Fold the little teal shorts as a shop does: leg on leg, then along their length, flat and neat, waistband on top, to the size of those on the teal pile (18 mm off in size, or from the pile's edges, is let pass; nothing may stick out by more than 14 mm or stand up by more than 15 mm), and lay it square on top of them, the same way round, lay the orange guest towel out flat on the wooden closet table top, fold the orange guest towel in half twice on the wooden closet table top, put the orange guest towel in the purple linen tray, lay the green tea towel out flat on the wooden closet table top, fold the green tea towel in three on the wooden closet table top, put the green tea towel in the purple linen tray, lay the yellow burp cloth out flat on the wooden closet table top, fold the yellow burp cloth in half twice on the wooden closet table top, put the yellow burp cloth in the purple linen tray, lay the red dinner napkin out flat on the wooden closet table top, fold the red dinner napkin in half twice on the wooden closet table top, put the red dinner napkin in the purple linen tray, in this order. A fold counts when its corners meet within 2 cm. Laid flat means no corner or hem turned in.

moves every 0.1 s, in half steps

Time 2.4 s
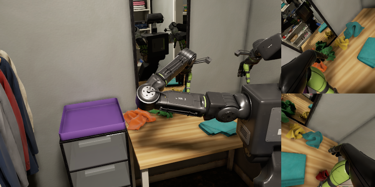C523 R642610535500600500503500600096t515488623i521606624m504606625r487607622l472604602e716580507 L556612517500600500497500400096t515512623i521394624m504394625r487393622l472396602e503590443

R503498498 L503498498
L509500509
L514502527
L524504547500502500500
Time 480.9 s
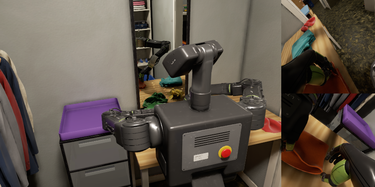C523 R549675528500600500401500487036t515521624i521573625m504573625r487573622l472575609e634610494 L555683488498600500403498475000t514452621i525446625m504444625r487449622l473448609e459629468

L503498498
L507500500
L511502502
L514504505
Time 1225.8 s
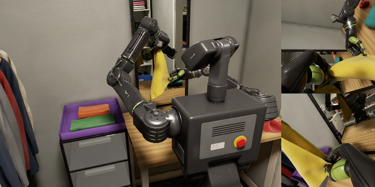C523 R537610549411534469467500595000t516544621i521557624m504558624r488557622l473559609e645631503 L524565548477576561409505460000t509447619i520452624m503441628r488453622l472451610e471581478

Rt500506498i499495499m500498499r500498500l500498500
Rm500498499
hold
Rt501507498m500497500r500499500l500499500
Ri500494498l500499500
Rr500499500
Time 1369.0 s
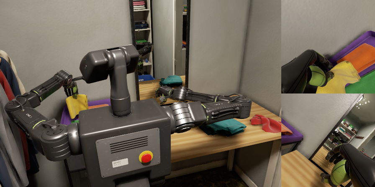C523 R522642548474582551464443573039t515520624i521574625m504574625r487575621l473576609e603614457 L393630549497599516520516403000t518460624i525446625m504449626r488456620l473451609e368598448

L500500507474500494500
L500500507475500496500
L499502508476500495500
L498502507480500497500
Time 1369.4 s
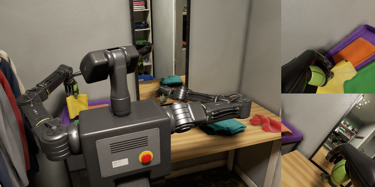C523 R522642548474582551464443573039t515520624i521574625m504574625r487575621l473576609e603614457 L393631551501600496520496402000t518460624i525446625m504449626r488456620l473451609e377596456

L498500504486500498500
hold
hold
hold
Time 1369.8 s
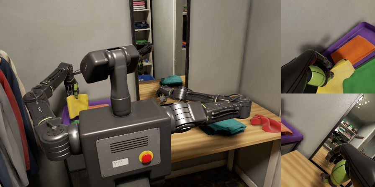C523 R523642548474582551464442573039t515520624i521574625m504574625r487575621l473576609e603614457 L393631551502599490520490403000t518460624i525446625m504449626r488456620l473451609e381595458

L498498497
hold
hold
hold
hold
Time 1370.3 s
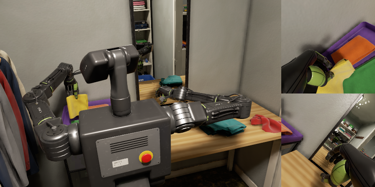C523 R523642548474582551464442573039t515520624i521574625m504574625r487575621l473576609e603614457 L393631551502600490520490403000t518460624i525446625m504449626r488456620l473451609e381595458

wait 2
L498498501500506500500
L500500507502512499500
L504500512502518499500
L503502515503522500500
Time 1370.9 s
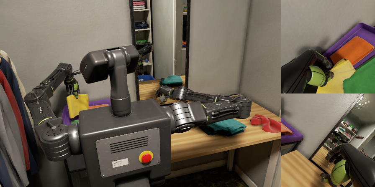C523 R522642548474582551464443573039t515520624i521574625m504574625r487575621l473576609e603614457 L393631554501600491510491401000t518460624i525446625m504449626r489456620l473451609e384596460

L503502515504524499500
L501504512504526499500
L500504510504526499500
L501504509504526499500
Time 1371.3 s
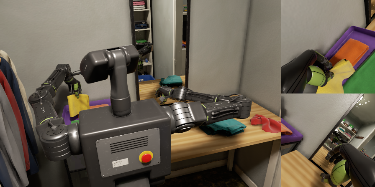C523 R522642548474582551464443573039t515520624i521574625m504574625r487575621l473576609e603614457 L394633557500600493494493400000t518460624i525446625m504449626r489456620l473451609e386597462

L502506506504524499500
L502508506506524501500
L500508503506526501500
L500508500504526499500
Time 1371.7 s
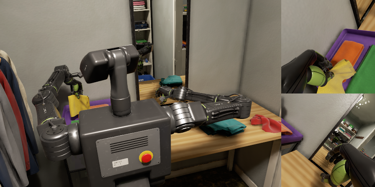C523 R523642548474582551464442573039t515520624i521574625m504574625r487575621l473576609e603614457 L394635559499600497475496403000t518460624i525446625m504449626r489456620l473451609e389599464

L500510497503520498500
L498514494504512499500
L497518492
L497522490502500499500
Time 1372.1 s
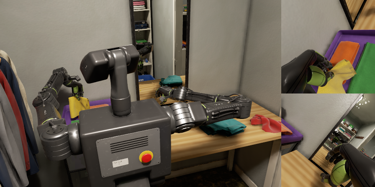C523 R523642548474582551464443573039t515520624i521574625m504574625r487575621l473576609e603614457 L394638559499600499465499406000t518460624i525446625m504449626r489456620l473451609e388601463

L499522488503498498500
L498520487503494498500
L498516484504492499500
L500514480504492499500e464512474
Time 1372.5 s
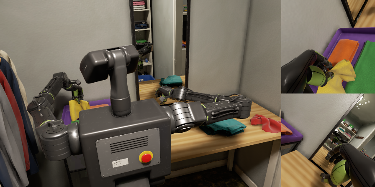C523 R522642548474582551464442573039t515520624i521574625m504574625r487575621l473576609e603614457 L394643557500600502468502405000t518460624i525446625m504449626r489456620l473451609e381606459

L499512476506490498500e460508472
L500510473506486498500
L501508467508484497500
L502510462508482497500
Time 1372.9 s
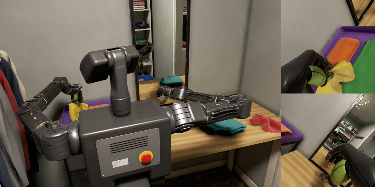C523 R523642548474582551464442573039t515520624i521574625m504574625r487575621l473576609e603614457 L395645552501600506478506403000t518459624i525446625m504449626r489457620l473451609e372608452

L500510460509482496500
L503510460510482497500
L502510459510482497500
L502508459509482499500
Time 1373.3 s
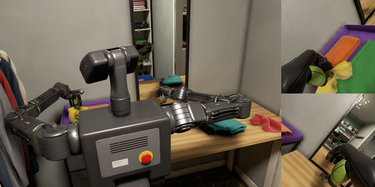C523 R522642548474582551464442573039t515520624i521574625m504574625r487575621l473576609e603614457 L395648544501599514491514401000t518459623i525445625m504449626r489457620l473451609e364611442

L501508464509486499500
L501504474507490500500
L501500487
L501500494500498500500e498494497
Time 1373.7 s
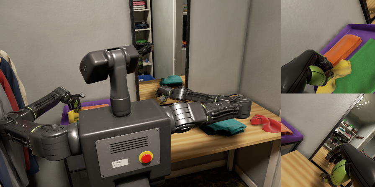C523 R522642548474582551464442573039t515520624i521574625m504574625r487575621l473576609e603614457 L396649539500598519499519402000t518459623i525445625m504449626r489457620l473451609e360612437

hold
hold
hold
L500500490503496500500
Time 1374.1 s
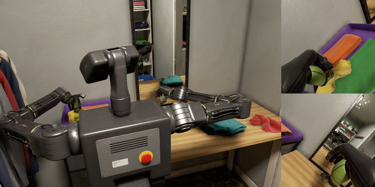C523 R522642548474582551464443573039t515520624i521574625m504574625r487575621l473576609e603614457 L396649539500598519499519402000t518459623i525445625m504449626r489457620l473451609e360611437

L501506482506492501500
L504514472508488501500
L505520466510486500500
L505522466510486500500
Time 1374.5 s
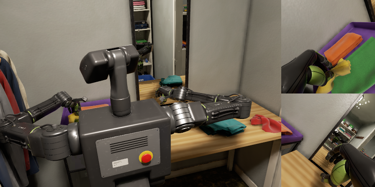C523 R522642548474582551464442573039t515520624i521574625m504574625r487575621l473576609e603614457 L396652534498597524507525403000t519459623i525445625m504449626r489457620l473451609e358614433

L505522469510486500500
L504522475510488500500
L505524479508490501500
L503526483506492501500
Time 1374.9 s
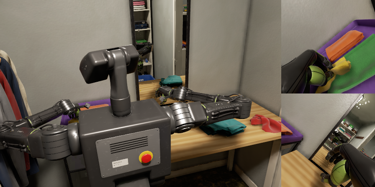C523 R522642548474582551464443573039t515520624i521574625m504574625r487575621l473576609e603614457 L398657529495595531516531406000t519459623i525445625m504449626r489457620l473451609e357619430

L501528487503494500500
L500526490503494500500
L501524492503496500500
L501522494503496500500e501508502
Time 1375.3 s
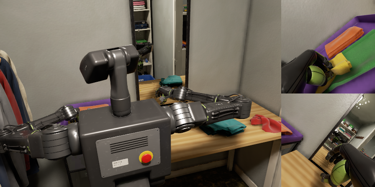C523 R522642548474582551464443573039t515520624i521574625m504574625r487575621l473576609e603614457 L398663527493594533520534408000t519459623i525445625m504449626r489457620l473451609e357623428

L501520494
L500514497
L500510497
L499510498
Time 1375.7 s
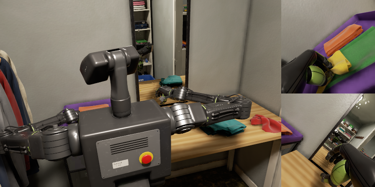C523 R523642548474582551464442573039t515520624i521574625m504574625r487575621l473576609e603615457 L398667527493594534521534408000t519458623i525445625m504449626r489457620l473451609e357624429

L498508497
hold
L499500498
hold
hold
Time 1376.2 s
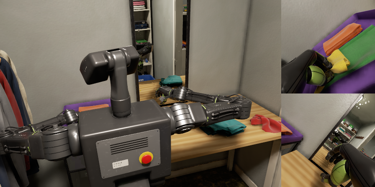C523 R523642548474582551464442573039t515520624i521574625m504574625r487575621l473576609e603615457 L398668527493594533521534408000t519458623i525445625m504449626r489457620l473451609e357625429

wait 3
L497500500
hold
L499500498
hold
hold
L499496496
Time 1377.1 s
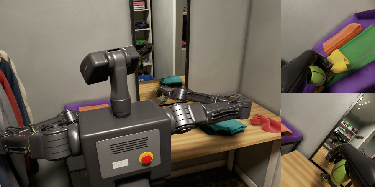C523 R523642548474582551464442573039t515520624i521574625m504574625r487575621l473576609e603615457 L398668527493594533521534408000t519458623i525445625m504449626r489457620l473451609e358625429

L500496493501504502500
L499494491503506500500
L499494488502508499500
L500494490499508498500t500477489i495514494m501508495r499497500l499498500
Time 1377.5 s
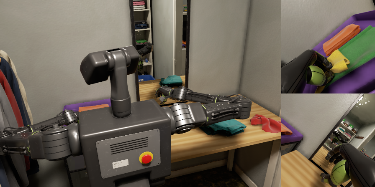C523 R523642548474582551464442573039t515520624i521574625m504574625r487575621l473576609e603615457 L398668526494594534517535408000t519458623i525445625m504449626r489457620l473451609e356624427

L500494490494506499500t498494497i496505498m500498498r499489501l499492501
L500496490490502500500t497506501i497497500m500491500r499484502l499489501
L500498490486500498500t497508501i498497500m499491500l499491500
L500498493485500496500t498512502i498492500m500488500r500491501l500493499
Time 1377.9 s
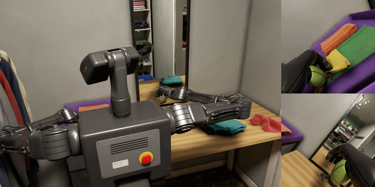C523 R523642548474582551464442573039t515520624i521574625m504574625r487575621l473576609e603615457 L399667524495596528515528405005t516463624i521443625m504442626r488442621l472441610e356622427

L499498491486500498500t499508501i499494500m500494500r500494500l501494499
L500496490486500498500t500508500i500492500m500493500r500492500l501492500
L502496489488500497500t500504500i501496500m500497500l500493500
L500496490489500498500t500506500i501493500m500494500r500493500l500492500
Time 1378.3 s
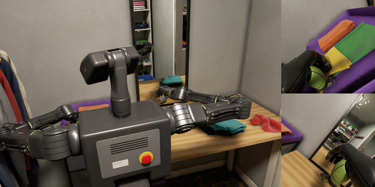C523 R523642548474582551464442573039t515520624i521574625m504574625r487575621l473576609e603615457 L399667522497598518515518403024t515472625i521434625m504434625r488434622l473432609e356620428

L500496490489500498500t500504500i500496500m500496500
L501494487490500500500t500506500i500494500m500494500r500494500l500494500
L502490486493500500500
L501480487497500500500t500504500i500496500m500496500r500496500l500496500
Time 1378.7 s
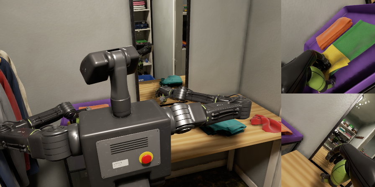C523 R522642548474582551464443573039t515520624i521574625m504574625r487575621l473576609e603615457 L400666519498599511515511402036t515478625i521428625m504427625r487427622l472425609e356618429

L500472490502500499500t500503500i500497500r500497500
L497468492l500498500e494482495
L496466495504500499500m500499500
L498464497507500500500
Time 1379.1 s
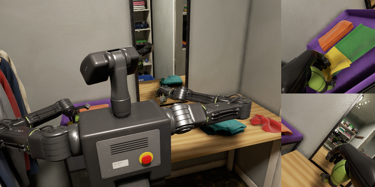C523 R523642548474582551464443573039t515520624i521574625m504574625r487575621l473576609e603615457 L400660518498599512515513402041t515481625i521425626m504425625r487424622l473423609e355615428

L498464497508498501500
L497460500511496502500
L498458504512496503500
L498456507512496503500
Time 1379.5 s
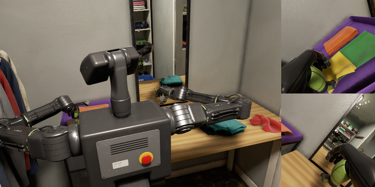C523 R523642548474582551464442573039t515520624i521574625m504574625r487575621l473576609e603615457 L399652519496598520517520404041t515481625i521425626m504425625r487424622l473422609e355614427

L498456511511496502500
L498462511510496500500
L497470510508496501500
hold
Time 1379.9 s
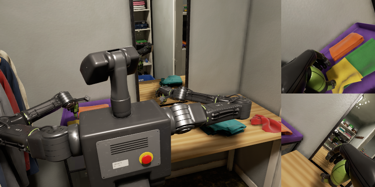C523 R523642548474582551464442573039t515520624i521574625m504574625r487575621l473576609e603615457 L399645522494596527520527406041t515481625i521425626m504425625r487424622l473422609e355612428

L497494500
L498498497
hold
hold
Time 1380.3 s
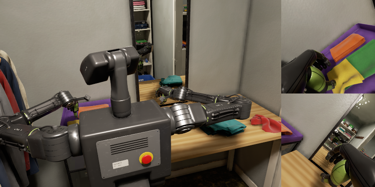C523 R523642548474582551464442573039t515520624i521574625m504574625r487575621l473576609e603615457 L399644522494596527520528406041t515481625i521425626m504425625r487424622l473422609e355612429

B500495500
B499487499
B497477497
B496468496
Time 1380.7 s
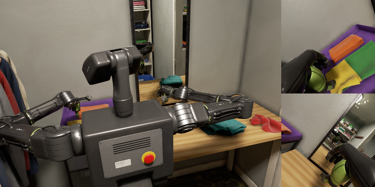C523 R527642549475582551464443574039t515520624i521574625m504574625r487575621l473576609e608615457 L403644523495596527520528406041t515481625i521425626m504425625r487424622l473422609e360612430

B495459496
B495452495
B494447494
B493443494
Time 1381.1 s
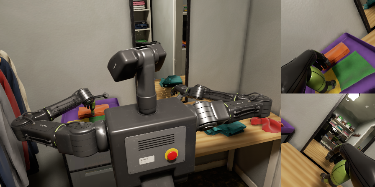C523 R550642551475582552465443574039t515520624i521574625m504574625r487575621l473576609e629615458 L426644528495596527518528406041t515481625i521425626m504425625r487424622l473422609e380612435

B493440494
B493438493
B493438493
B493440494
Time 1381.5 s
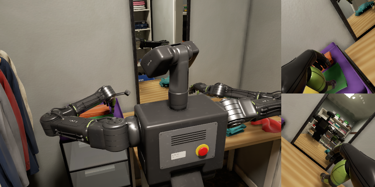C523 R579642554476582552467442575039t515520624i521574625m504574625r487575621l473576609e656615459 L455644533495596527516528405041t515481625i521425626m504425625r487424622l473422609e407612441

B493443494
B494448494
B495455495
B496462496
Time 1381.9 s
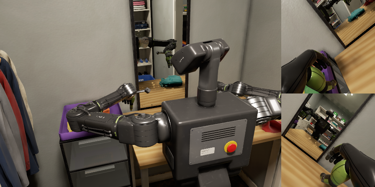C523 R605643556477582553468442575039t515520624i521574625m504574625r487575621l473576609e679615460 L480644536495596527515528405041t515481625i521425626m504425625r487424622l473422609e430612445

B496469497
B497478498
B499488499
hold
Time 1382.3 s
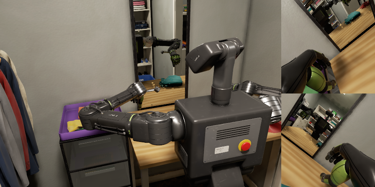C523 R616642556477582553469442575039t515520624i521574625m504574625r487575621l473576609e690615460 L491644538495596527514528405041t515481625i521425626m504425625r487424622l473422609e441612447

hold
hold
hold
hold
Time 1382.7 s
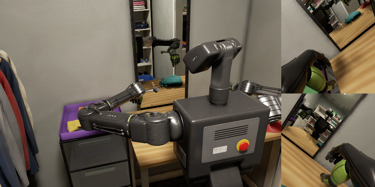C523 R615642556477582553468443575039t515520624i521574625m504574625r487575621l473576609e690615460 L490644538496596527514528405041t515481625i521425626m504425625r487424622l473422609e441612447

hold
hold
hold
hold
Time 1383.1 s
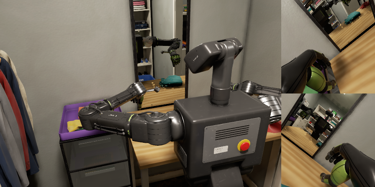C523 R615642556477582553469443576039t515520624i521574625m504574625r487575621l473576609e690615460 L490644538496596527514528405041t515481625i521425626m504425625r487424622l473422609e441612447

R516498495497506500500t500499500i500501500m500501500l500501500
R538500494494514499500r500501500l500502500
R563504491493522498500i500501500m500501500
R580508491490530497500t500498500i500502500m500502500r500502500
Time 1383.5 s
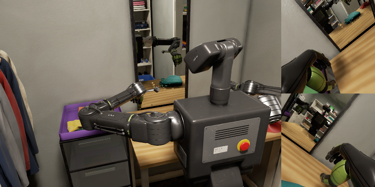C523 R623643556483584552475445580041t515519624i521575625m504575625r487576621l473578609e691612457 L490644538496596527514528405041t515481625i521425626m504425625r487424622l473422609e441612447

R586510492489532498500i500501500l500501500
R582512494489532498500t500498500i500502500m500502500r500502500l500502500
R584516493490532497500i500501500
R585518490490532497500t500498500i500502500m500501500
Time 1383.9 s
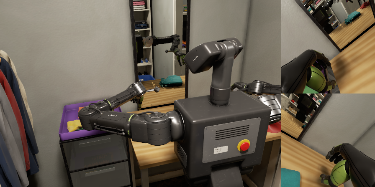C523 R642647554496588548495452588045t515517624i521577625m504577625r487578621l473580609e693604451 L490644538496596527514528405041t515481625i521425626m504425625r487424622l473422609e441612447

R585520490489530498500i500501500r500501500
R581524493487530499500i500501500m500501500r500501500l500501500
R580528494488528501500t500499500i500501500r500501500
R580534494490528503500t500499500m500502500r500502500l500502500
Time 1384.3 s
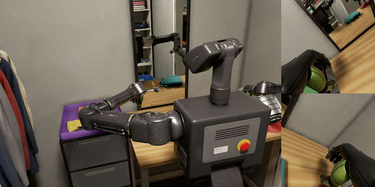C523 R661652553506592540515460590047t515516624i521578625m504578625r487578621l473581609e694600448 L490644538496596527514528405041t515481625i521425626m504425625r487424622l473422609e441612447

R578538495490528503500i500501500m500501500
R575542495490528503500t500498500i500502500m500501500
R575546497490528503500m500501500
R572548500490528503500r500501500l500501500
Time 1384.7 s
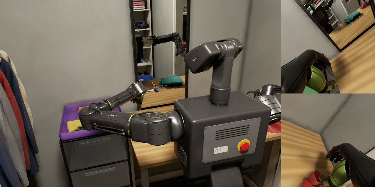C523 R678662552510595531534468588050t515514624i521580625m504579625r487580621l473582609e694601448 L490644538496596527514528405041t515481625i521425626m504425625r487424622l473422609e441612447

R558540497491522501500
R542528497494516499500
R522512496
hold
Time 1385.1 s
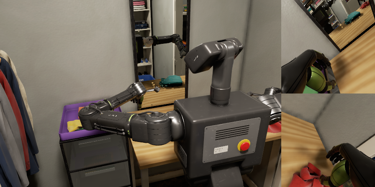C523 R688669552513596524545472585051t515514624i521580625m504580625r487581621l473583609e694604450 L490644538496596527514528405041t515481625i521425626m504425625r487424622l473422609e441612447

R499496498500500500500
hold
hold
hold
R498496497
